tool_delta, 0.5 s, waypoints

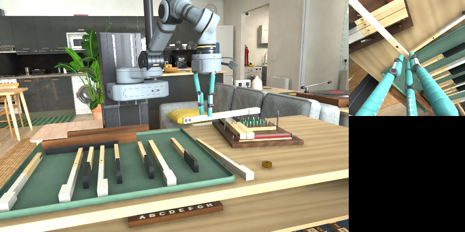R 107 182 887, 0 100 0, 41 0 -91, 20. Base. Camera 303, -1 21 98, 100 4 0

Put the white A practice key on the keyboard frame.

R515496494500500457491 B500500500
